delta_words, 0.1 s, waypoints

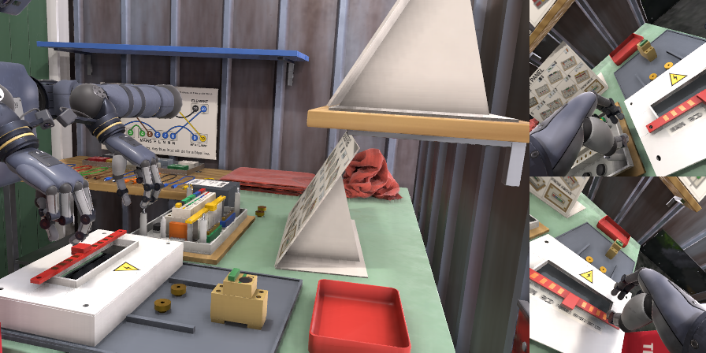R -296 239 678, 5 100 -1, 98 -5 -21, 27, tips 15 26 124, 24 67 126, 6 68 126, -10 40 66, -21 39 60. L -249 240 903, 4 100 0, -97 4 22, 26, tips 15 -27 124, 24 -67 126, 6 -67 126, -10 -40 66, -22 -39 60. Base. Camera 1192, 1 19 98, 100 -5 0

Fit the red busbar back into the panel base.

R left 19 near 35 tipaway 0 open 1t500500500i500500500m500499500r500500500l500500500 L left 18 up 1 near 30 tipaway 0 open 1t500500500i500501500m500501500r500500500l500500500 B500500500
